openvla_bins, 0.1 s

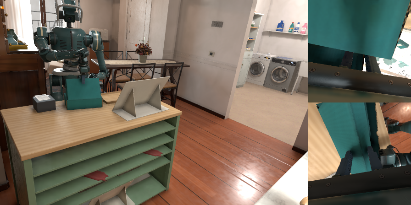R -522 -158 1585, -17 86 49, -41 -51 75, 36. L -431 -82 1670, 40 59 -70, 89 -7 46, 26. Base. Camera 663, 10 -93 -36

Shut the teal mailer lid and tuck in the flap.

128 128 128 128 128 128 82 127 127 130 128 128 128 61 128 128 128
